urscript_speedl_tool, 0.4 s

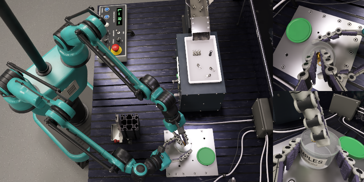R 95 1429 426, 77 32 55, 58 -1 -81, 73. L 96 1392 430, 30 86 -41, -82 1 -58, 9. Camera 1463, -8 89 45, 100 8 0

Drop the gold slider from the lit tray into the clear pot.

speedl(in_tool([0.000, 0.000, 0.000, 0.00, 0.00, 0.00]), a=5) # right
rq_move(106) # right
speedl(in_tool([0.001, 0.001, 0.000, 0.00, 0.00, 0.00]), a=5) # left
rq_move(207) # left
